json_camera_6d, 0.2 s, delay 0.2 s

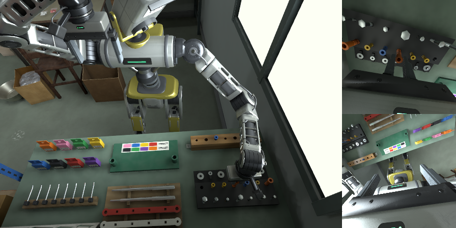R -206 -162 552, 6 59 81, -100 -2 9, 110. L 265 270 766, 7 59 81, -100 7 3, 20. Base. Camera 881, -6 -59 -81
{"right": {"position": [-0.206, -0.162, 0.552], "rotation": [-0.067, 0.809, -0.584, -0.996, -0.017, 0.090], "gripper": 0.110}, "left": {"position": [0.265, 0.270, 0.766], "rotation": [0.043, 0.806, -0.590, -0.997, 0.074, 0.027], "gripper": 0.020}, "base": [0.000, 0.000, 0.000]}

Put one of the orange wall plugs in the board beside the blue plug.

{"right": {"position": [-0.206, -0.162, 0.552], "rotation": [-0.067, 0.809, -0.584, -0.996, -0.017, 0.090], "gripper": 0.110}, "left": {"position": [0.255, 0.232, 0.739], "rotation": [0.044, 0.806, -0.590, -0.997, 0.074, 0.027], "gripper": 0.000}, "base": [0.000, 0.000, 0.000]}
